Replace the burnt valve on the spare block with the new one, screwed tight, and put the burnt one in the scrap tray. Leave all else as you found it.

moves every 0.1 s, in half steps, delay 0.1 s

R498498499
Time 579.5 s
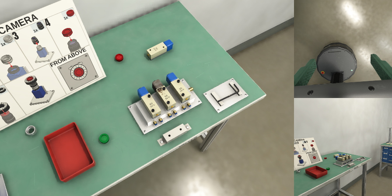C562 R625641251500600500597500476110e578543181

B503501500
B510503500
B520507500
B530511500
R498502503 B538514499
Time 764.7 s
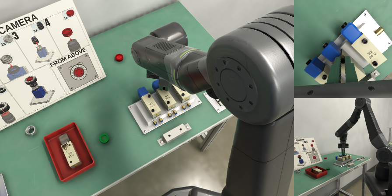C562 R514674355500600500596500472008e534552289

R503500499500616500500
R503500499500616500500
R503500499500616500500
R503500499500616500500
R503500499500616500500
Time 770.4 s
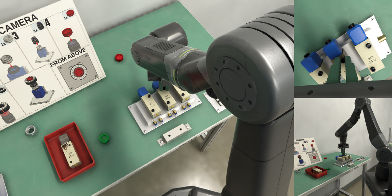C562 R514674354500600500600500498008e534553289

R502494496500564500500
R504494497500564500500
R501498498500480500500
hold
hold
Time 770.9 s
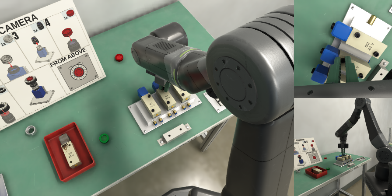C562 R514674354500600499593500463009e534553290

hold
hold
R501498498500500500514
R501498498500500500510
hold
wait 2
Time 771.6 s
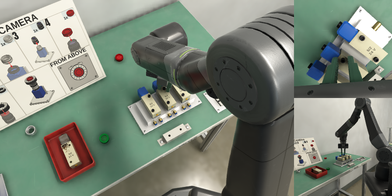C562 R514674354500600500595500470018e534553290

hold
R504496497
R504490497
R510482499502502501504
R526468498502508505500
R552462497503516511515
R585472494507524515500
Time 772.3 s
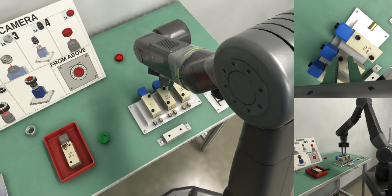C562 R516670354498600500594502467018e536551287

R607484492510530519524
R611490493512532520500
R610496494513534518511
R611500493513534518500
R611508493515534518508
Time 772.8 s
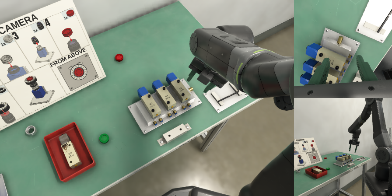C562 R543666353482598512580522444055e552545278

R614520496518536517500
R607532500519536515503
R592544503517532514500
R571548504515528510500
R547544501511520506500
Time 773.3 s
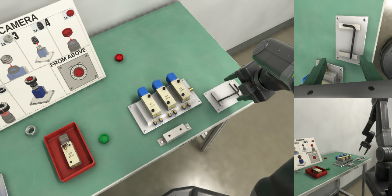C562 R573673353474590535553544427066e566546280

R529530498508512502500
R513514498
hold
R498498499500500500500
R498498499
